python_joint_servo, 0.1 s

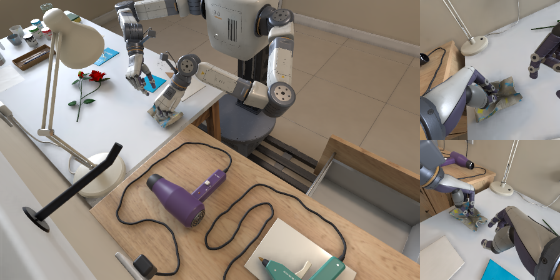R joints 84 48 -77 112 -106 54 -124, 550 -64 813, -7 42 -91, 94 32 7, 21, tips 15 22 125, 15 72 126, 7 43 75, -10 40 66, -22 39 60. L joints 70 33 -63 108 48 -81 74, 588 48 777, 2 -31 -95, -100 -4 -1, 0, tips 14 -33 125, 24 -47 125, 7 -48 126, -10 -43 56, -22 -42 51. Torso joints 442. Base. Camera 955 670 1445, -43 -45 -78, -65 76 -8
right.servo_j([1.473, 0.840, -1.348, 1.953, -1.849, 0.951, -2.166])
right.gripper.move(0.021)
right.move_thumb(0.015, 0.022, 0.125)
right.move_index(0.015, 0.072, 0.126)
right.move_middle(0.007, 0.043, 0.075)
right.move_ring(-0.010, 0.040, 0.066)
right.move_little(-0.022, 0.039, 0.060)
left.servo_j([1.227, 0.570, -1.099, 1.879, 0.838, -1.421, 1.293])
left.gripper.move(0.000)
left.move_thumb(0.014, -0.033, 0.125)
left.move_index(0.024, -0.047, 0.125)
left.move_middle(0.007, -0.048, 0.126)
left.move_ring(-0.010, -0.043, 0.056)
left.move_little(-0.022, -0.042, 0.051)
torso.move(0.442)
base.move(0.000, 0.000, 0.000)

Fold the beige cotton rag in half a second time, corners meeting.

right.servo_j([1.423, 0.796, -1.330, 1.872, -1.824, 0.892, -2.079])
right.move_little(-0.021, 0.039, 0.060)
left.servo_j([1.204, 0.587, -1.084, 1.883, 0.847, -1.383, 1.288])
left.move_thumb(0.016, -0.050, 0.120)
left.move_index(0.022, -0.042, 0.123)
left.move_middle(0.006, -0.042, 0.122)
left.move_ring(-0.010, -0.042, 0.056)
left.move_little(-0.021, -0.041, 0.052)
